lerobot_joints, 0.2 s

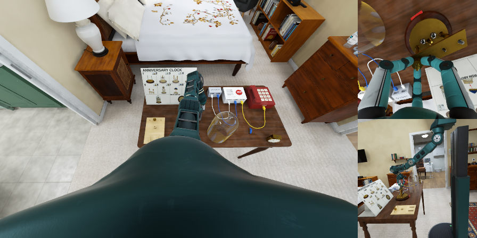R joints 12 50 34 -31 -110 -54, 555 -158 155, 0 0 -100, 80 61 0, 19, tips 0 -18 152, 15 9 152, -16 9 152. Torso joints 782. Base. Head -3 62. Camera 95 -4 877, 46 -2 -89, -5 -100 0
{"j1.pos": 12.3, "j2.pos": 50.4, "j3.pos": 34.2, "j4.pos": -31.3, "j5.pos": -110.0, "j6.pos": -53.7, "grip.pos": 13, "thumb_x.pos": 0.0, "thumb_y.pos": -18.3, "thumb_z.pos": 152.0, "index_x.pos": 15.3, "index_y.pos": 8.8, "index_z.pos": 152.3, "middle_x.pos": -15.6, "middle_y.pos": 9.0, "middle_z.pos": 151.9, "t1.pos": 781.8, "forward.pos": 0.0, "left.pos": 0.0, "turn_left.pos": 0.0, "pan.pos": -3.0, "tilt.pos": 62.4}

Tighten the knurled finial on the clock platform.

{"j1.pos": 12.2, "j2.pos": 49.9, "j3.pos": 35.3, "j4.pos": -31.7, "j5.pos": -110.2, "j6.pos": -54.5, "grip.pos": 3, "thumb_x.pos": 0.0, "thumb_y.pos": -10.7, "thumb_z.pos": 148.5, "index_x.pos": 6.8, "index_y.pos": 3.3, "index_z.pos": 148.4, "middle_x.pos": -7.4, "middle_y.pos": 3.4, "middle_z.pos": 147.8, "t1.pos": 781.9, "forward.pos": 0.0, "left.pos": 0.0, "turn_left.pos": 0.0, "pan.pos": -3.0, "tilt.pos": 62.4}
